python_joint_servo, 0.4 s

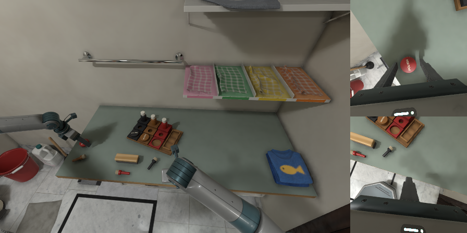R joints 50 49 -59 139 54 -95 52, 487 -190 148, 34 16 -93, 42 -91 0, 0. L joints 69 72 -95 107 68 -55 32, 550 462 29, 24 -5 -97, -17 -98 0, 79. Torso joints 721. Base. Camera 194 -301 834, 66 26 -71, 35 -94 -3
right.servo_j([0.868, 0.856, -1.021, 2.433, 0.946, -1.655, 0.910])
right.gripper.move(0.000)
left.servo_j([1.203, 1.260, -1.661, 1.865, 1.182, -0.964, 0.551])
left.gripper.move(0.079)
torso.move(0.721)
base.move(0.000, 0.000, 0.000)

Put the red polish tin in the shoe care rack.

left.servo_j([1.203, 1.256, -1.661, 1.865, 1.176, -0.970, 0.556])
left.gripper.move(0.044)
